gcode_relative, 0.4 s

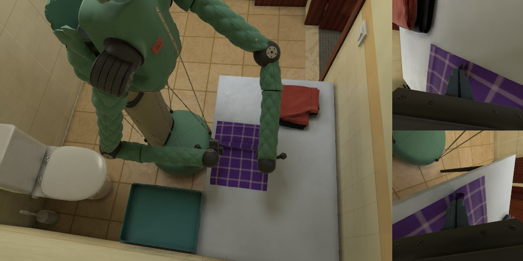R 408 -163 31, -7 65 -76, -17 74 65, 2. L 655 -114 30, -13 63 -77, 15 -75 -64, 2. Base. Camera 645 -664 1547, -23 33 -92, 94 33 -11

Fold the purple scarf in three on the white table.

T1 G91 G1 X-0.4 Y-3.2 Z7.0 A7.8 B1.4 C0.5 S4.7
T2 G91 G1 X1.6 Y-3.7 Z7.0 A7.9 B1.6 C0.2 S4.8
